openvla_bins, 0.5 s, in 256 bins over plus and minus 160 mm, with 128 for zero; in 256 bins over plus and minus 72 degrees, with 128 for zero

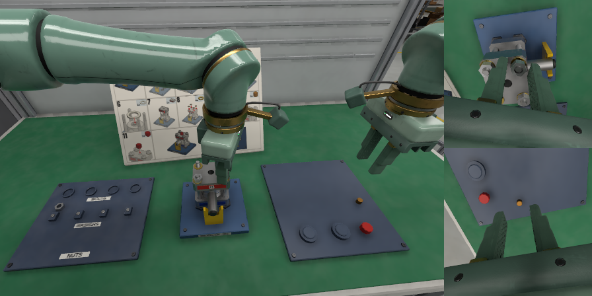R 294 25 404, 0 75 66, -8 -66 74, 30. L 5 48 413, 0 74 67, -27 65 -71, 26. Base. Camera 430, 0 -75 -67

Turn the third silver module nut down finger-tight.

128 128 128 128 128 128 69 128 128 128 128 84 88 61 128 128 128
